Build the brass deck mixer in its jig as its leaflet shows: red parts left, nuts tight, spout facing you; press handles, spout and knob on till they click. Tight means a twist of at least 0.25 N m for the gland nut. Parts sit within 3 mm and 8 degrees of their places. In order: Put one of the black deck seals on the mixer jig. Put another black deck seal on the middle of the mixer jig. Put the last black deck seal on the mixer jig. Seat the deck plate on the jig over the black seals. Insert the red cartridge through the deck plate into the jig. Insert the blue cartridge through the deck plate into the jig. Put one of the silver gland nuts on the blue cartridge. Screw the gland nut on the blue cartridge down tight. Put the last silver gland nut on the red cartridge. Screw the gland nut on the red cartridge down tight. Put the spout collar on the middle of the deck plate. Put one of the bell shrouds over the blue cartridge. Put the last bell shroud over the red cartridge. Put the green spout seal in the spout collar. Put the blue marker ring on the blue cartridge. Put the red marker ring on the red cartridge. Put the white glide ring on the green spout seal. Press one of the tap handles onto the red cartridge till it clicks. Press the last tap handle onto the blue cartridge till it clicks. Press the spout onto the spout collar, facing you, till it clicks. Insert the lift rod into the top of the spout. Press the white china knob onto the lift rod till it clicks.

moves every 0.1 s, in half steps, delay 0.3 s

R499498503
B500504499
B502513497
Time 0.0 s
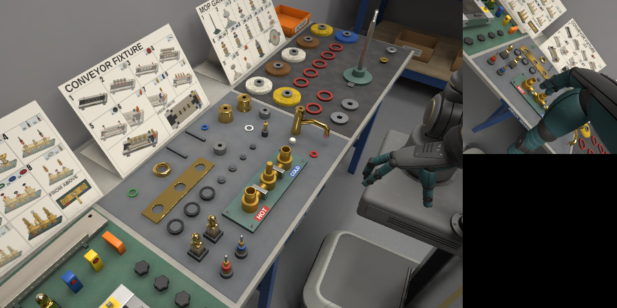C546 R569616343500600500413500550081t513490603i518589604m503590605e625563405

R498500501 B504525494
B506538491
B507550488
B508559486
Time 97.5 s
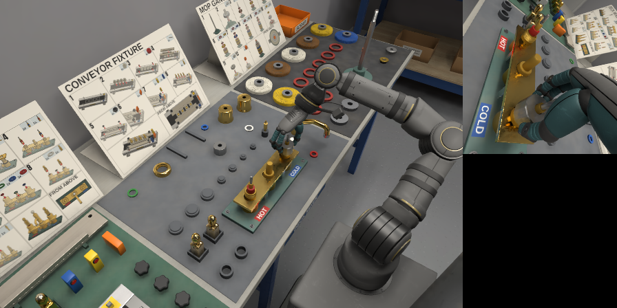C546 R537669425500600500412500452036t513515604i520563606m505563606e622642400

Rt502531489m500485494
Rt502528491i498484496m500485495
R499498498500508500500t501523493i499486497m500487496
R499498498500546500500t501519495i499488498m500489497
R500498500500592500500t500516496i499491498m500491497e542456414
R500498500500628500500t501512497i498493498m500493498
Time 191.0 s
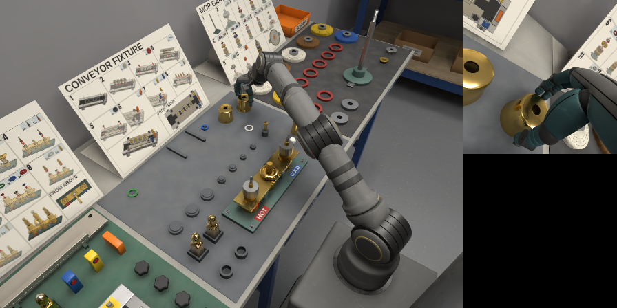C546 R510683497500600500448500585059t512503605i520575605m506576605e550639401

Rt500511500i500488500m500488500
Rt500510500i500488500m500488500
Rt500499500i500499500m499500500
Rt501508499i500497499m500498499
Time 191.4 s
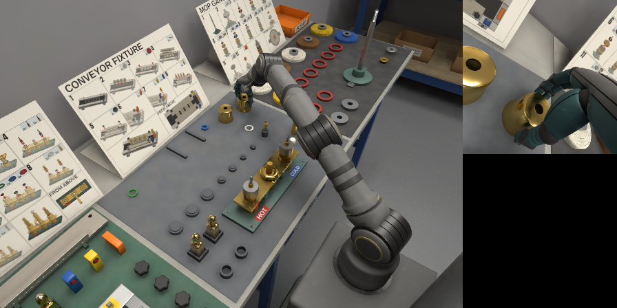C546 R510683497500600500448500585047t512509605i520568605m506569605e550639401

Rt502517498i499494499m499495498
Rt502523495i499490498m500491497
hold
Rt501523495i499487498m500488497
hold
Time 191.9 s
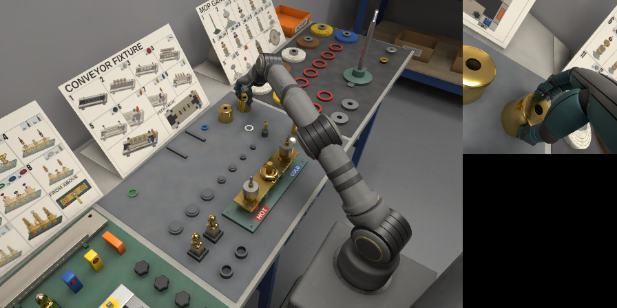C546 R510683497500600500448500585042t513511605i520566605m505566605e550639401

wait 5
R501496497
hold
hold
hold
hold
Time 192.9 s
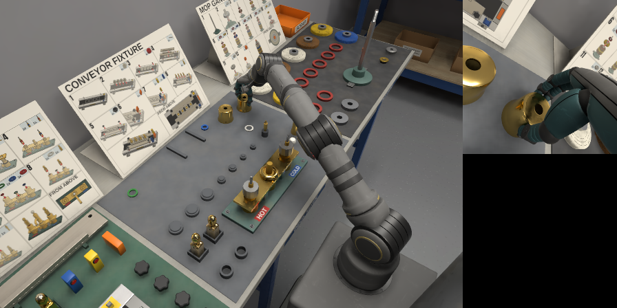C546 R510683497500600500448500585041t512512604i520565605m505565605e550639401

R502474495
R506452484
R517430457
R530424427e512422422
R538422403
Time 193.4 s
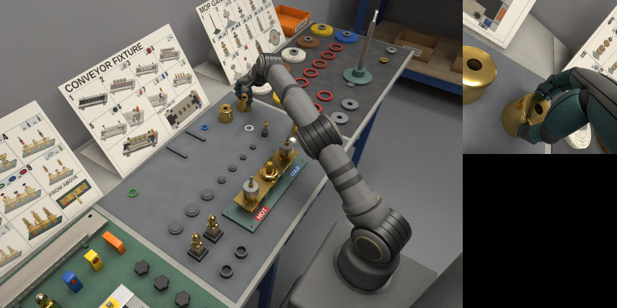C546 R510682496500600500448500585041t512512604i521565605m505565605e551638400

R543424389
R546426386
R548426385
R547426383
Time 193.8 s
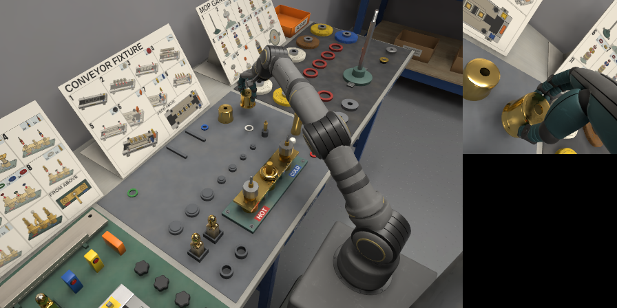C546 R514670485500600501448499585041t512512604i521565605m505565605e553625387

R547426383
R547428383
R546432386
R547434388497500499500
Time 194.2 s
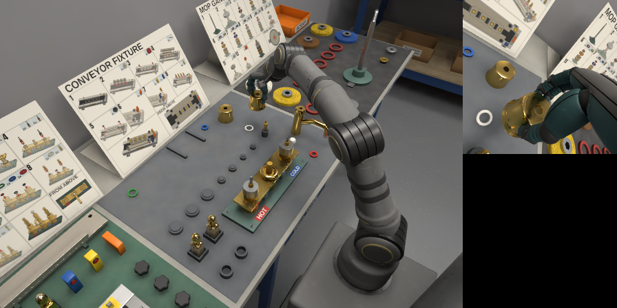C546 R521659467500600501448499585041t512512604i521565605m505565605e566613371

R547436388
R550456384
R550480380
R547502388
